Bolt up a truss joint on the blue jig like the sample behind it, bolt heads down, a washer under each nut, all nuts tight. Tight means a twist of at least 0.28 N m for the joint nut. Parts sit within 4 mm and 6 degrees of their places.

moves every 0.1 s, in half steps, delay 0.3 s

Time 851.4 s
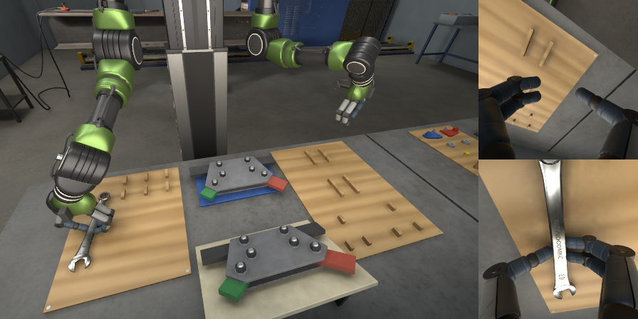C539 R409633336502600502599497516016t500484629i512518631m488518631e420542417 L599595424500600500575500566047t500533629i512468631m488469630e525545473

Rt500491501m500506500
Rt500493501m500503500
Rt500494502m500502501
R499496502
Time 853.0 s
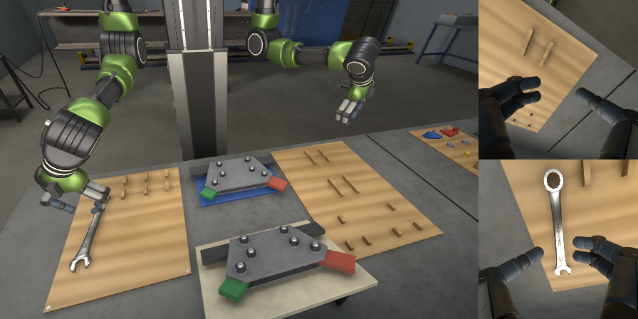C539 R407615341502600502599497516039t500471629i512528630m488528631e420544428 L599595424500600500575500566047t500533629i512468631m488469630e525545473

R494450518
hold
hold
hold
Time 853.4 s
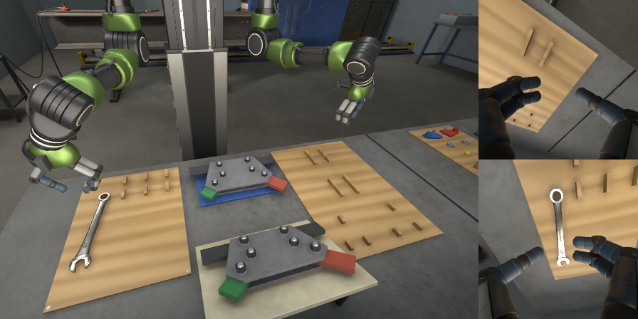C539 R406602345502600502599497516039t500471629i512528630m488528631e419545433 L599595424500600500575500566047t500533629i512468631m488469630e525545473

hold
hold
hold
hold
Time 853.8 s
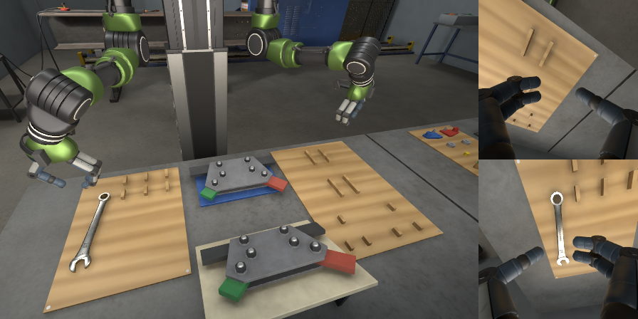C539 R406601345502600502599497516039t500471629i512528630m488528631e419545433 L599595424500600500575500566047t500533629i512468631m488469630e525545473

hold
hold
hold
hold
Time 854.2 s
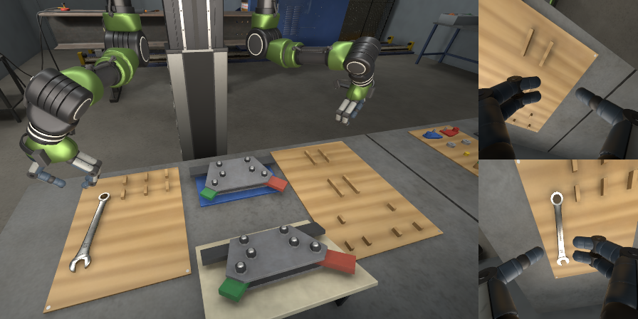C539 R406601345502600502599497516039t500471629i512528630m488528631e419545433 L599595424500600500575500566047t500533629i512468631m488469630e525545473

hold
hold
hold
hold
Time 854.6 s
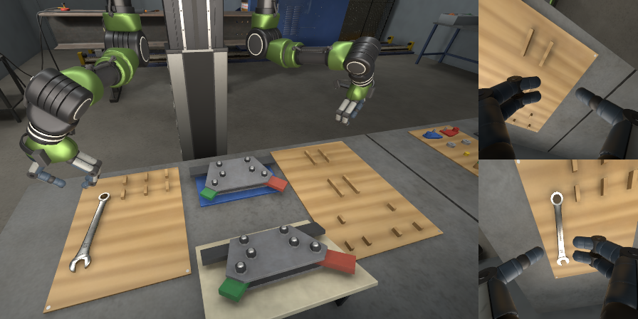C539 R406601345502600502599497516039t500471629i512528630m488528631e419545433 L599595424500600500575500566047t500533629i512468631m488469630e525545473

done
